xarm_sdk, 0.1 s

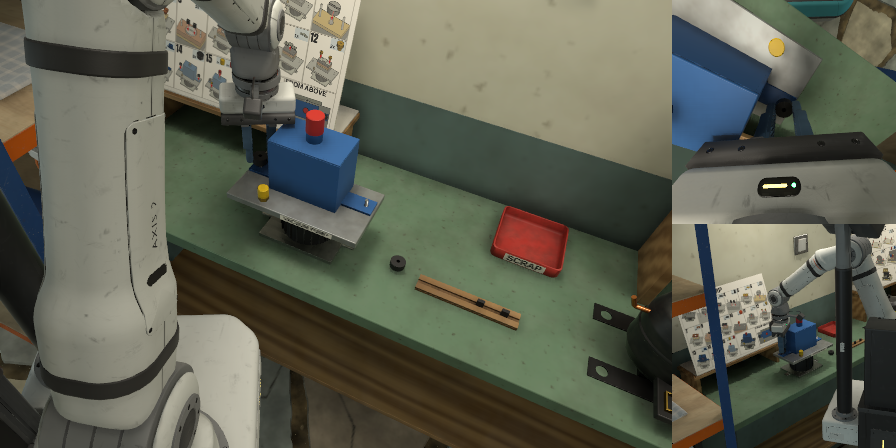R 167 459 132, 0 0 -100, -100 -7 0, 23. Base. Camera 206 -188 648, 11 68 -72, 99 -8 8
arm.set_servo_cartesian([166.9, 458.8, 131.5, 179.9, 0.0, -86.0])
arm.set_gripper_position(180)
base.move(0.0, 0.0, 0.0)

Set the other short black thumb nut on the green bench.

arm.set_servo_cartesian([166.4, 459.0, 133.4, 180.0, 0.0, -56.1])
arm.set_gripper_position(143)
base.move(0.1, 0.0, 0.0)
